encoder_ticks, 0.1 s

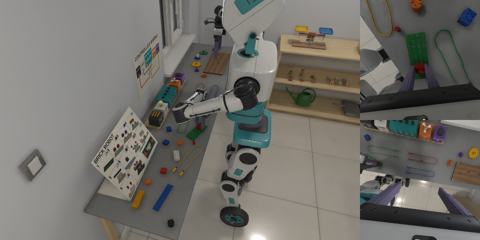R joints 94 96 -65 128 -72 112 -145, 269 -410 1096, 0 0 -100, 0 -100 0, 128. L joints 66 8 -107 101 62 -76 -13, 297 -20 755, 0 0 -100, 92 -39 0, 31. Torso joints 402. Base. Camera 66 1165 1897, 22 -71 -67, -96 -27 -3
3117,3145,1303,3500,1229,3327,395,128,2804,2142,825,3199,2755,1186,1905,31,402,0,0,2048

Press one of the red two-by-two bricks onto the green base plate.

3118,3143,1304,3497,1230,3330,395,128,2803,2142,824,3199,2753,1188,1905,0,401,0,0,2048
